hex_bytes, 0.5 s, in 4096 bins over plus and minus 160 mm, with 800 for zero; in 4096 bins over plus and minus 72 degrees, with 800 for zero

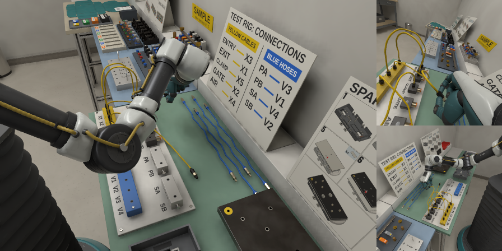R -71 493 731, -29 96 -2, -15 -2 99, 1, tips 17 35 105, 19 57 108, 7 45 63, -11 43 56, -22 42 51. Base. Camera 1480, 0 64 77, 100 0 0

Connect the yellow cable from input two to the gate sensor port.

ABE760B807FAAE881BFFF800800800800800800800800800800800800800800800800800800
